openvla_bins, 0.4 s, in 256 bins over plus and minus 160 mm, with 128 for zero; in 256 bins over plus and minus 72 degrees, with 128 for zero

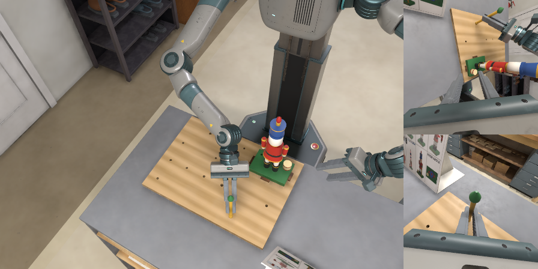R 101 258 1237, 4 98 17, -100 3 6, 11. L 408 124 1171, -50 19 85, -71 -66 -26, 45. Base. Camera 2101, -7 -57 -82

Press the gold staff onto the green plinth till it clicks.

127 105 109 129 128 128 0 128 128 128 128 128 128 91 128 128 128
